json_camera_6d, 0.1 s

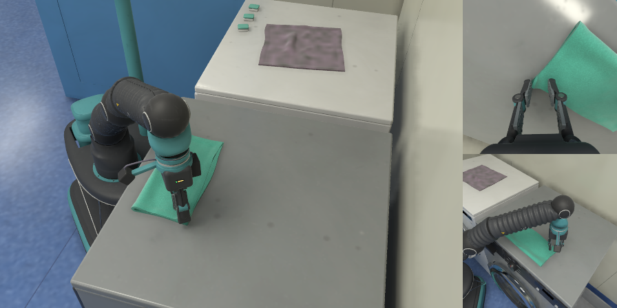R -103 114 930, 4 78 63, -33 -58 74, 30. Camera 1610, 0 -72 -70
{"arm": {"position": [-0.103, 0.114, 0.930], "rotation": [-0.945, 0.232, -0.231, -0.325, -0.583, 0.745], "gripper": 0.030}}

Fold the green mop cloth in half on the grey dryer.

{"arm": {"position": [-0.103, 0.113, 0.929], "rotation": [-0.945, 0.230, -0.233, -0.325, -0.576, 0.750], "gripper": 0.036}}
